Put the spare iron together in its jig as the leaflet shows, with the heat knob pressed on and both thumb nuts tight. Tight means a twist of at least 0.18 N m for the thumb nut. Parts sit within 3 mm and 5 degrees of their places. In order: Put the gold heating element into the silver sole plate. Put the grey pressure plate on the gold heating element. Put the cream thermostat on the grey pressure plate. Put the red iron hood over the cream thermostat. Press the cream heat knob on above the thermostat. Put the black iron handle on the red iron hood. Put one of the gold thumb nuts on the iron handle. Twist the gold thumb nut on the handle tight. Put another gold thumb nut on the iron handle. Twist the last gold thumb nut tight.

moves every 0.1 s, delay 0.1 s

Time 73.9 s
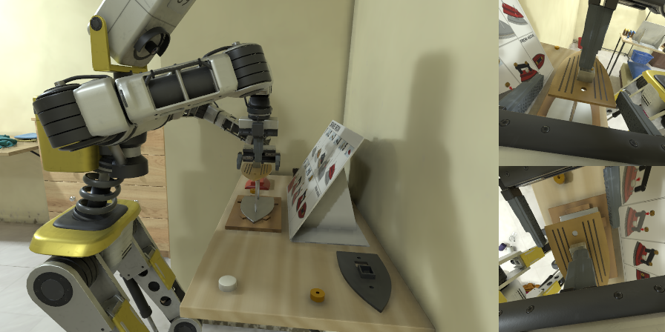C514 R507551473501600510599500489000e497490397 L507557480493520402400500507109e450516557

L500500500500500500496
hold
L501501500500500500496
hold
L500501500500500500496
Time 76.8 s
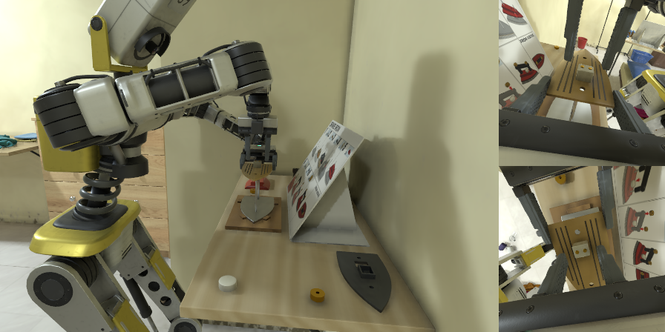C514 R506550473501600510599500490045e497490397 L507557480492520402400501508089e450516557

R501509500
R500510500
R500508499
R500505499
R500503500
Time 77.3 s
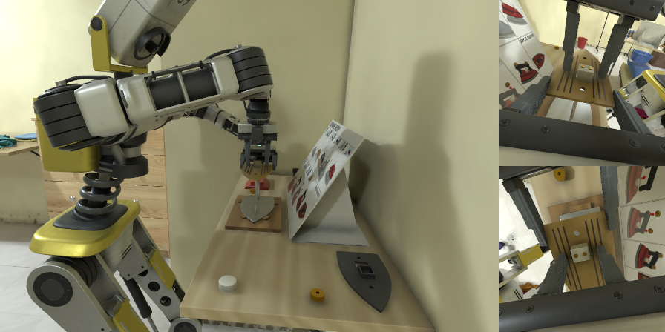C514 R506554473501600510600500491045e497492396 L507557480492520402400501508089e450516557

hold
R500500500
hold
R500500500501500500460
R500500500501500500460
R500500500500500500460
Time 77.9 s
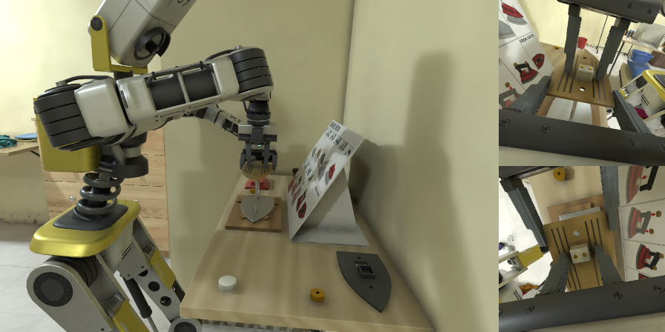C514 R506555473501599511600500491025e497492396 L507557480493520402400501508089e450516557

hold
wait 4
L500500500500500500516
hold
hold
hold
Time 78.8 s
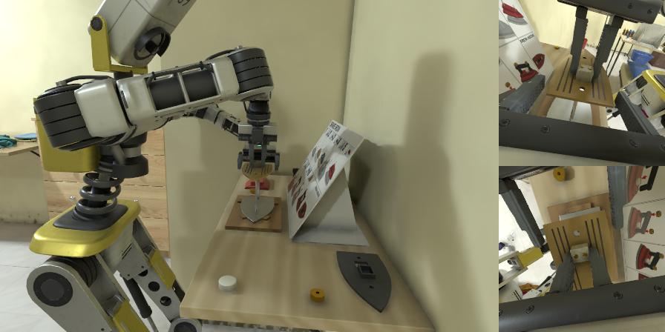C514 R506555473501599510600500491023e497492396 L507557480493520402400501508105e450516557

L500500502
L501499507
L503497518503500500500
L505495530507501499500
L509495538515502498500
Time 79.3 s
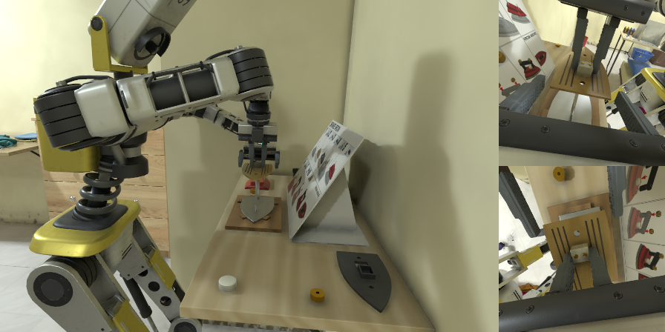C514 R506555473501599510600500491023e497492396 L507557486492524403400500508105e448516557

L515496544524503497500
R500499500 L521496546530504495500
R500497500 L526497547533504493500
R500495500 L528496546533504493500
R500495500 L528496544531503493500
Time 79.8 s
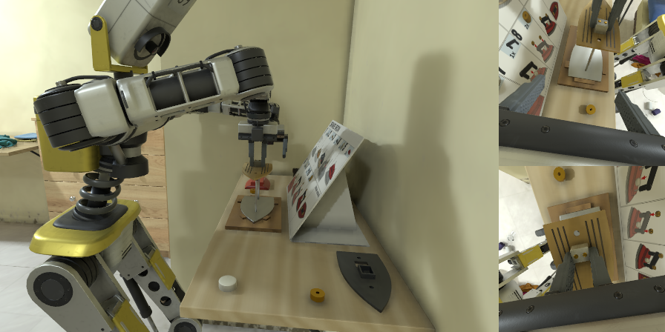C514 R506554473501599510600500491023e497492396 L517554511491568427401502515105e450512557

R500496500 L525496538527503493500e517489493
L520497530521503495500e514489494
L514498521515502496500
L508499512509501497500
L503500505504501499500
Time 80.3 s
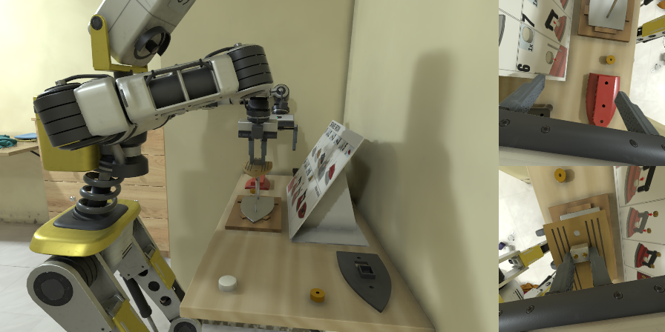C514 R506553473501599510600500491023e497491396 L527552528495592460402504520105e458507554

L501500501
hold
hold
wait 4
L499500499
hold
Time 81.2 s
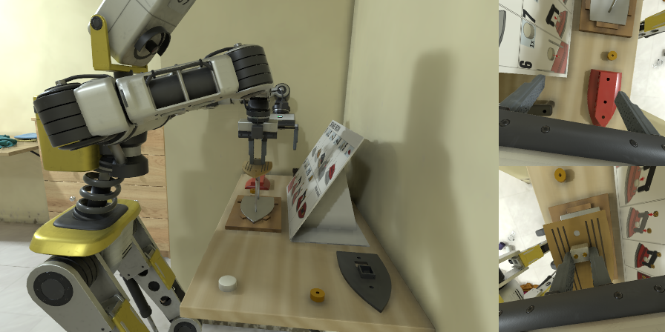C514 R506553473501599510600500491023e497491396 L528552529495592462402503521105e459507554

L500500500
hold
R501500500
R502501500499501500500
R503503501
R502504501
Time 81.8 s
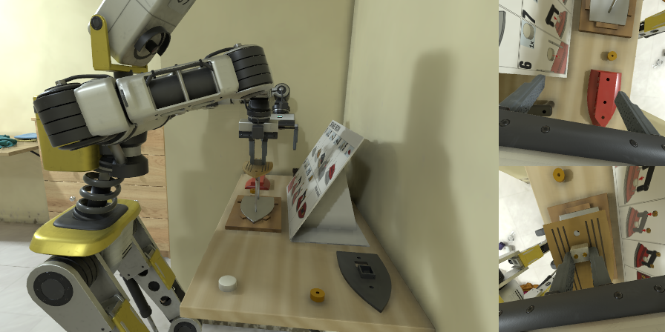C514 R507553473501600510600500490023e497491397 L528552529495592462402503521105e459507554

R501505500
R500505500
R500504500
R500503500
R501502500
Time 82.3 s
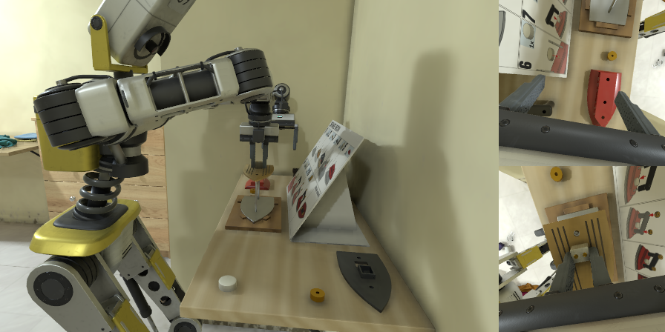C514 R507556473501600509600500490023e497493397 L528552529495592462402503521105e459507554

hold
R500500501
hold
R500500500
R500503500
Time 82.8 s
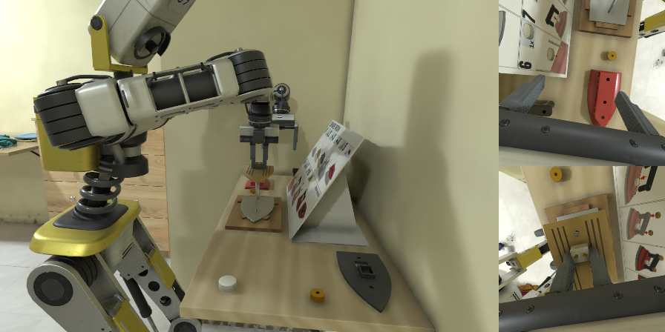C514 R508556474501600509600500490023e497493397 L528552529495592462402503521105e459507554

R500507500
R500515500
R500524501
R500530501
R500532500
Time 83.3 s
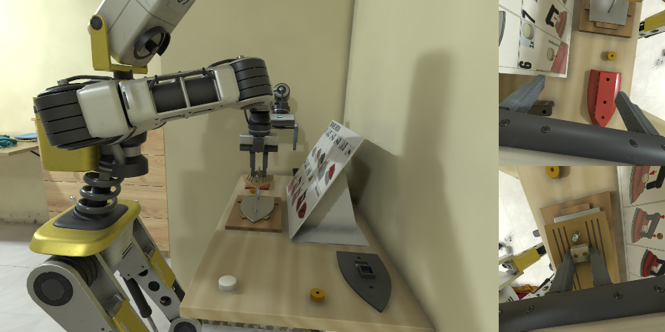C514 R508564474501600509600500490023e498496398 L527552529495592462402503521105e459507554

R499530499
R499529500
R499525500
R500518500
R500512500
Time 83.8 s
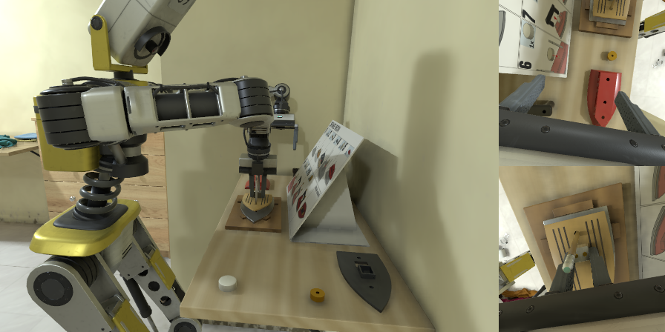C514 R507580474501600509600500490023e499505400 L528552529495592462402503521105e459507554

R500507500
R500505498
hold
hold
hold
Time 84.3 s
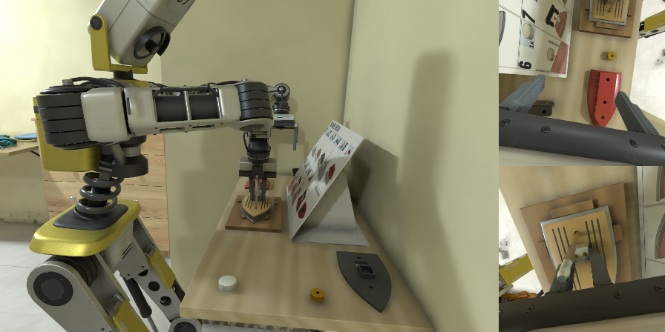C514 R507582474501599511600500490023e499507399 L527552529495592462402503521105e459507554

R500505499
hold
R500506500
R500506500
hold
hold
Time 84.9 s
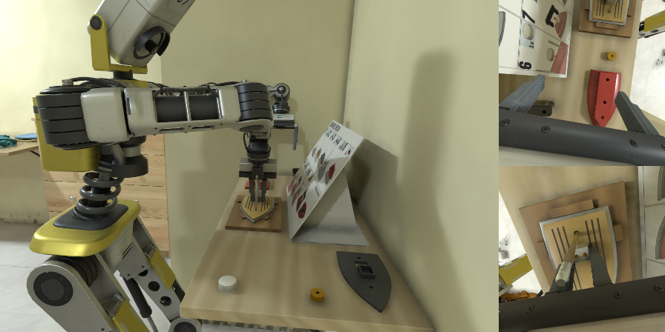C514 R507582474501599511600500490023e499507399 L527552529495592462402503521105e459507554

R499506499498500500527 L501501501500500500460
L501501501500500500460
L500500500500500500460
L500500500500500500477
hold
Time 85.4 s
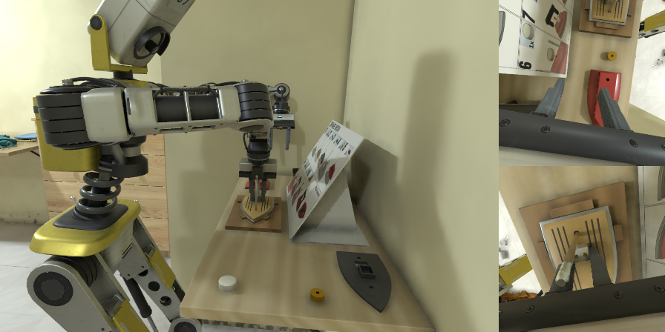C514 R507582474501599511600500490023e499507399 L527552529495592462402503521042e459507554

hold
R500503500
hold
R500499500 L503501502501500499500
R500494500 L507503505503501499500
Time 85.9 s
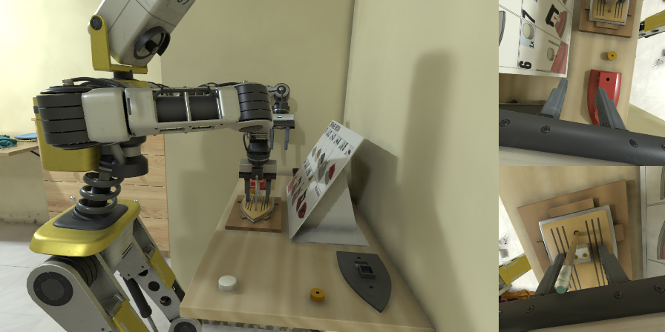C514 R507583474501600509600500490050e499507400 L528552529496593462402504521042e459507554

R500481497 L514505511507501498500
R500468493 L523509518511501496500
R498461485 L531511523514502495500
R496460473 L536513526517503494500
R495465463 L538514525518503493500
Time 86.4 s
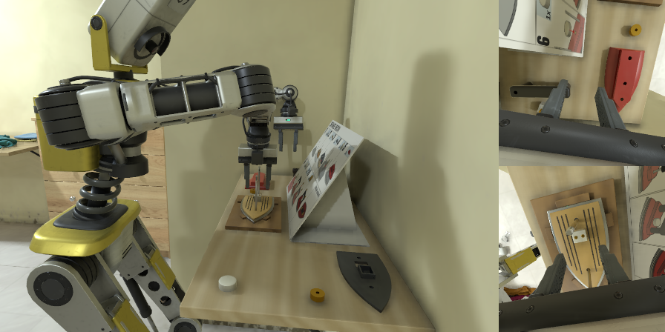C514 R507568469501600509600499490050e499500395 L539557539500598481403505524042e466506551

R496472457499500501500e500476457 L538516524517503492500
R498478452 L536519524517503492500
R500482450 L533522524517503492500
R501487449498501501500 L528523521515503493500
R503491448 L521523516512503494500
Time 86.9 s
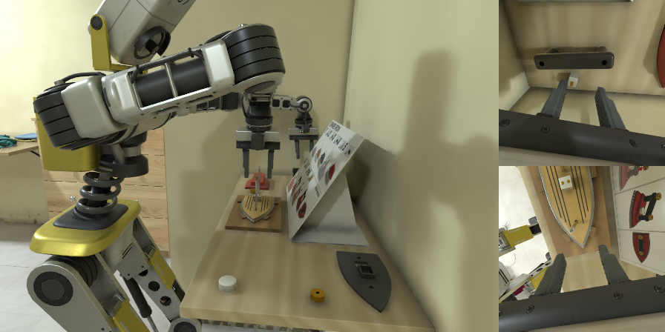C514 R506555443501600509599500490050e500488370 L558567552512599512406508532042e479508542

R507495448498500501500 L513519510509502495500
R512498448498500501500 L506512506505501497500
R516501449 L503506503
R519505451498500500500e485505466
R524509454e486506473 Le500497500
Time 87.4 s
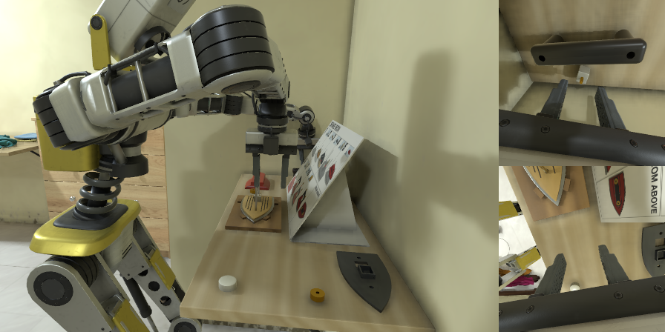C514 R513553415500600506599500489050e494488345 L563574557518596522407509536042e482511539

R528511457498500500500
R532513460498501501500
R536516465498501500500
R540518472498500500500
R543520477498500500500
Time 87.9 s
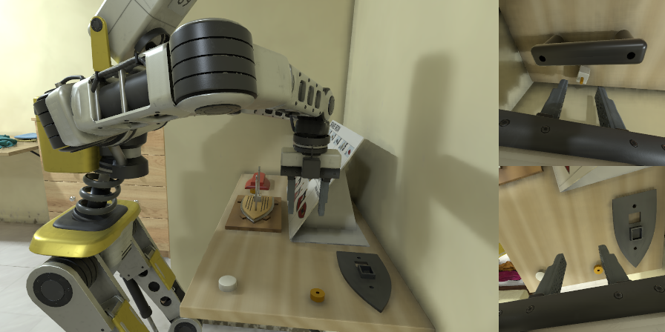C514 R531560394500600503599501488050e489494334 L563574556518596522407509536042e482510539

R544522483
R542523490498500499500
R536522496
R529519499
R520514500
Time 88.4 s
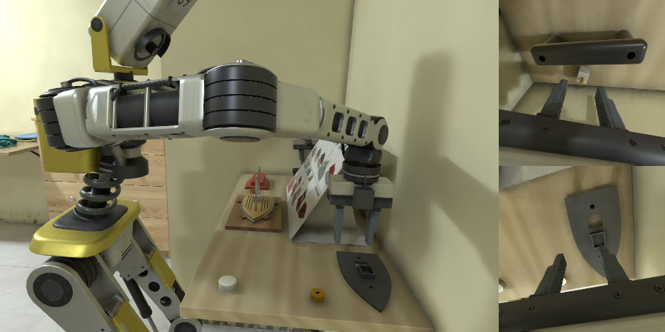C514 R553572387499600500599501489050e496503343 L563574557518596522407509536042e482511539

R512508501499500500500
R506504502
hold
hold
hold
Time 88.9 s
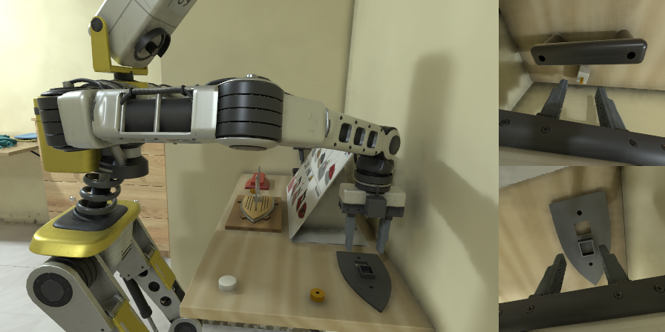C514 R558576388499600499599501489050e499507349 L563574557518596522407509536042e482511539

R502504500500501499500
R504509499
R505515499
R505518500501500499500
R503518500
